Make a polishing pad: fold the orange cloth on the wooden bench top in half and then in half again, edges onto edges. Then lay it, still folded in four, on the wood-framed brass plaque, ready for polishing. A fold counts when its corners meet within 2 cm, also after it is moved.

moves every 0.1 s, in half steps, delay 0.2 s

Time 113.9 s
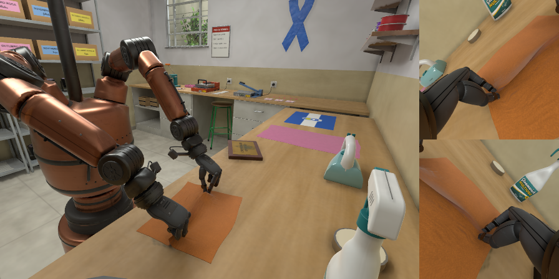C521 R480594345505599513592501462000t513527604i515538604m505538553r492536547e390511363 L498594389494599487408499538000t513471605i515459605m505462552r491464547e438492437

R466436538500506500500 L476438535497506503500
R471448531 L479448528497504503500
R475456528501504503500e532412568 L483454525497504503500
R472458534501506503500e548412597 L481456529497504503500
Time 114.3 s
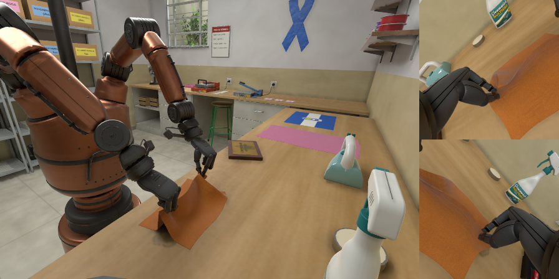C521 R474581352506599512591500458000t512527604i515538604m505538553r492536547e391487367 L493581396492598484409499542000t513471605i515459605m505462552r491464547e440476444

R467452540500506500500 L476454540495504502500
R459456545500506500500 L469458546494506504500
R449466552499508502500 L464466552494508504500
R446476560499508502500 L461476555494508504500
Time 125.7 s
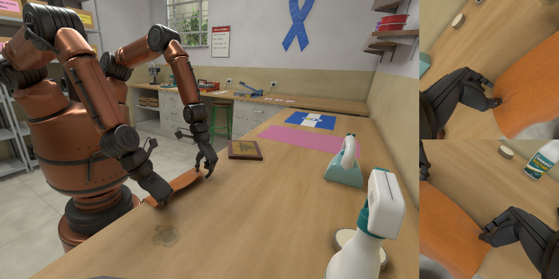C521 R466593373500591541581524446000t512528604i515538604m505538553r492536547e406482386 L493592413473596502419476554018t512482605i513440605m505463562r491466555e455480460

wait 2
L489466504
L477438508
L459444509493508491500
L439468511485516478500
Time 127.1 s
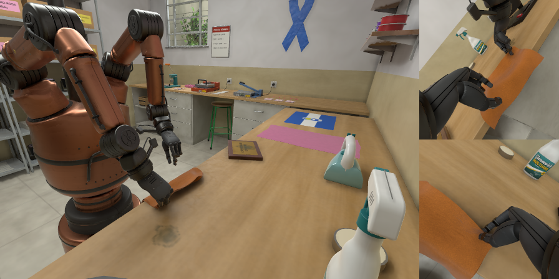C521 R466593373500591541581524446000t512528604i515538604m505538553r492536547e407482386 L463584417514595473443530576016t512481605i513440605m505463562r491466556e442472449

hold
hold
L501498498500500500500
hold
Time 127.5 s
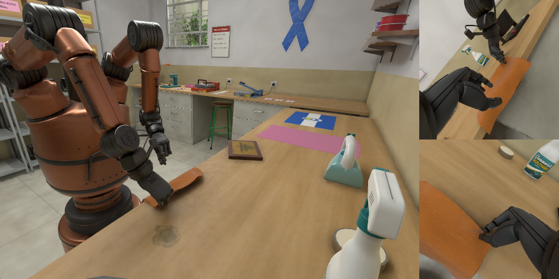C521 R466593373500591541581524446000t512528604i515538604m505538553r492536547e406482386 L456584418522591464452542577016t512481605i513440605m505463562r491466556e442479445

Lt500501500i500499501m500500501
Lt500507501i501492502m499500508
Lt500517501i501482501m498488529
Lt500524499i504476499m497464540
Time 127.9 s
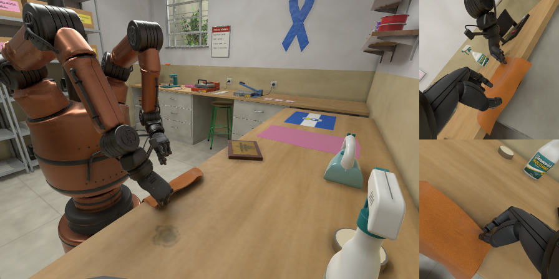C521 R466593373500591541581524446000t512528604i515538604m505538553r492536547e406482386 L456584417522591464452542577017t512481605i513440605m505463562r491466556e442478445

Lt500523498i506480498m499451534
Li505487497m501462515
Li504495499m503479502
Lm502490499
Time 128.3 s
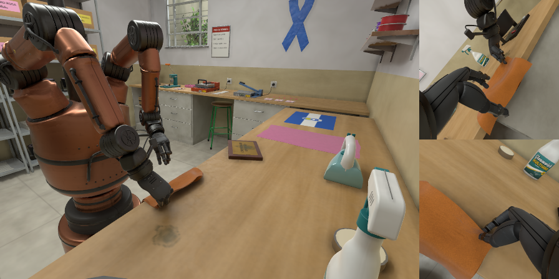C521 R466593373500591541581524446000t512528604i515538604m505538553r492536547e406482386 L456584417522591464452542577073t512506604i517414605m503426605r491466556e442478445

hold
L499502497498500499500t500492501i500505501m500505500
L490514483492500494500i500507501m500505500
L483526464483500488500t500492501m500505500
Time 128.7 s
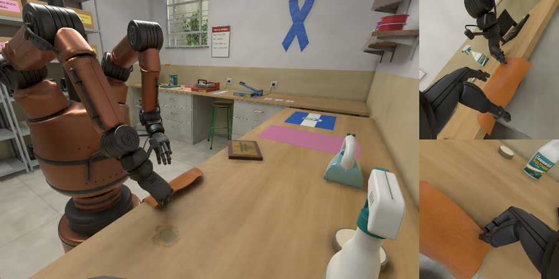C521 R466593373500591541581524446000t512528604i515538604m505538553r492536547e406482386 L456584417522591464452542577080t512510603i520412604m505411605r491466556e442478445

L478532456480500487500t500496500i500504500m500505500
L478534456478500486500i500499500m500502500
L480534456478500486500t500492501i500503501m500505501r500500499
L480532456478500486500t500496500i500502500m500502500r501500500
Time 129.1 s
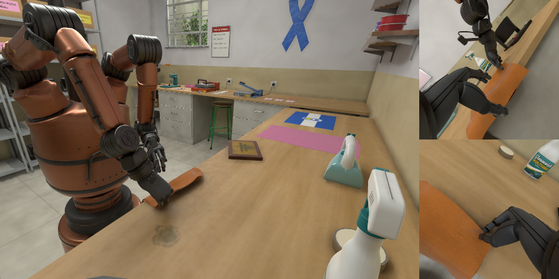C521 R466593373500591541581524446000t512528604i515538604m505538553r492536547e406482386 L453589410528585455456553572070t513501605i520419606m505418605r491466556e441489441

L480530455478500486500t500490501i500506501m500506500r500500498
L483528453481500489500t500501500i500498500m500501500r500500501e475566483
L492524453488500493500t500505499i500500499m500499500
L499518456t500507499r500500501
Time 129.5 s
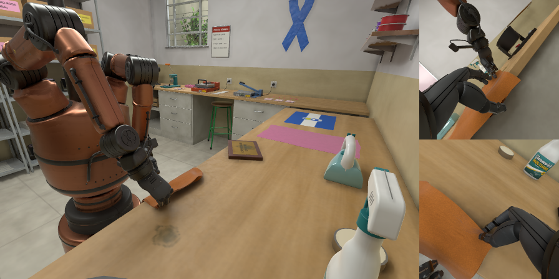C521 R466593373500591541581524446000t512528604i515538604m505538553r492536547e406482386 L449596400537572442462569562060t513495605i520422606m505422605r492466555e439507436

L501510472
hold
hold
hold
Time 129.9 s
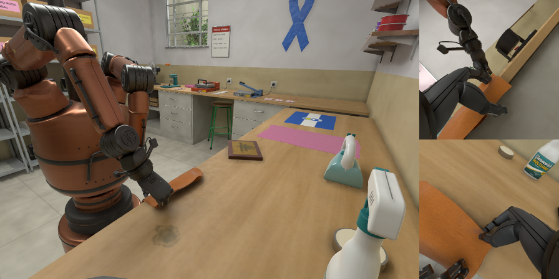C521 R466593373500591541581524446000t512528604i515538604m505538553r492536547e406482386 L449600391539568438465573558065t512499604i520422605m505422605r492466556e435513434

R509500493 L506500492494502498500
R518500488 L511502481487502494500
L516502474
L517500470
R500498500 L515498470
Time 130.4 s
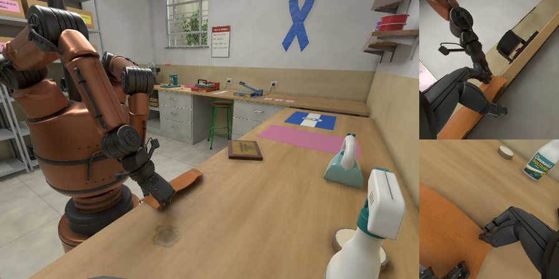C521 R468593372500591541581524446000t512528604i515538604m505538553r492536547e408483388 L450600389539566435466576556065t512500604i520422605m505422605r492466556e435516434

L514498471
L510498482
hold
hold
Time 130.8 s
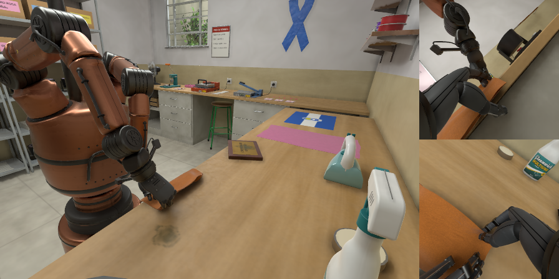C521 R469593372500591541581524446000t512528604i515538604m505538553r492536547e409483388 L453600383540563434467577554065t512500604i520422605m505422605r492466556e435516434

hold
hold
L499484502
L499466502504498502500
L497460503507498503500
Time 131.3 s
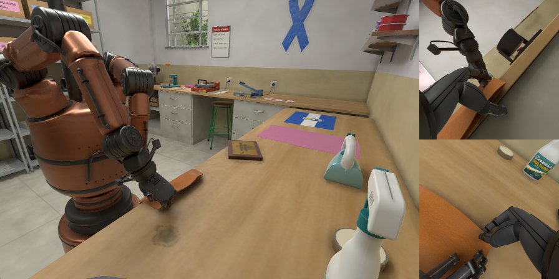C521 R469593372500591541581524446000t512528604i515538604m505538553r492536547e409483388 L454600381540564434467577554065t512500604i520422605m505422605r492466555e434516434

L493464506509500504500
L494478504
hold
hold
